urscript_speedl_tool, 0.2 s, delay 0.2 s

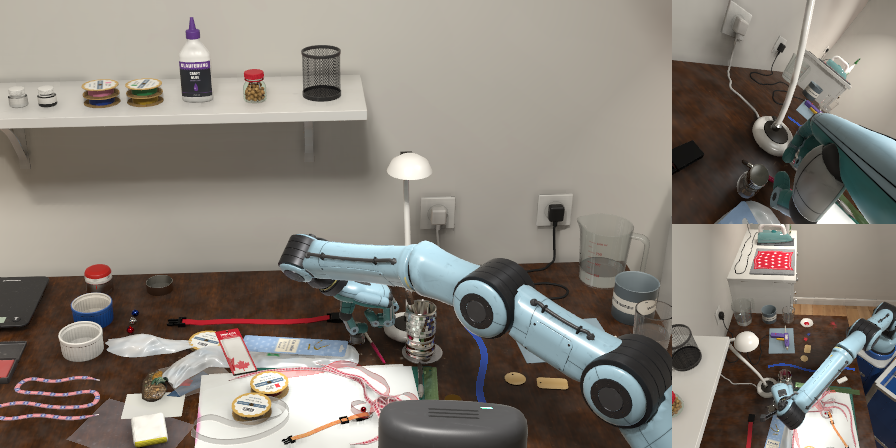R 64 1088 1686, 13 99 4, 94 -14 31, 7, tips 21 38 128, 21 74 129, 8 52 88, -12 48 79, -26 47 71. Camera 1130, -1 44 90, 100 1 0

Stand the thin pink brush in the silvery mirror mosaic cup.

speedl(in_tool([0.000, -0.003, 0.052, 0.00, 0.00, 0.00]), a=5)
rq_move(240)
set_thumb([0.000, 0.000, 0.000])
set_index([0.000, 0.000, 0.000])
set_middle([0.000, 0.000, 0.000])
set_ring([0.000, 0.000, 0.000])
set_little([0.000, 0.000, 0.000])
